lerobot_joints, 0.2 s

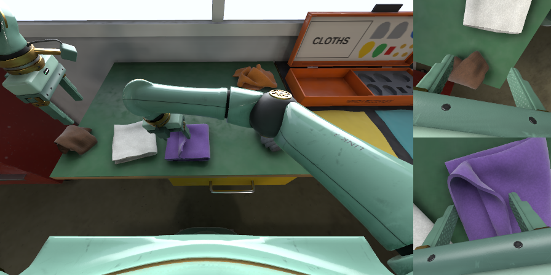R joints 84 -15 -88 68 107 -125 128, 459 107 838, 12 -20 -97, -5 -98 20, 76. L joints 95 70 -73 110 137 -127 5, 457 367 982, 0 0 -100, -99 -17 0, 80. Torso joints 259. Base. Head 0 57. Camera 169 0 1280, 54 0 -84, 0 -100 0
{"right_j1.pos": 83.9, "right_j2.pos": -14.9, "right_j3.pos": -88.3, "right_j4.pos": 68.3, "right_j5.pos": 107.4, "right_j6.pos": -124.8, "right_j7.pos": 128.4, "right_grip.pos": 69, "left_j1.pos": 94.7, "left_j2.pos": 70.0, "left_j3.pos": -72.5, "left_j4.pos": 110.3, "left_j5.pos": 136.9, "left_j6.pos": -127.1, "left_j7.pos": 4.9, "left_grip.pos": 73, "t1.pos": 259.3, "forward.pos": 0.0, "left.pos": 0.0, "turn_left.pos": 0.0, "pan.pos": 0.0, "tilt.pos": 57.2}

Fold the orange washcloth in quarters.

{"right_j1.pos": 82.9, "right_j2.pos": -13.0, "right_j3.pos": -85.6, "right_j4.pos": 69.8, "right_j5.pos": 106.1, "right_j6.pos": -122.1, "right_j7.pos": 125.3, "right_grip.pos": 76, "left_j1.pos": 94.7, "left_j2.pos": 70.0, "left_j3.pos": -72.5, "left_j4.pos": 110.3, "left_j5.pos": 136.9, "left_j6.pos": -127.1, "left_j7.pos": 4.9, "left_grip.pos": 73, "t1.pos": 259.3, "forward.pos": 0.1, "left.pos": 0.0, "turn_left.pos": 0.0, "pan.pos": 0.2, "tilt.pos": 57.1}
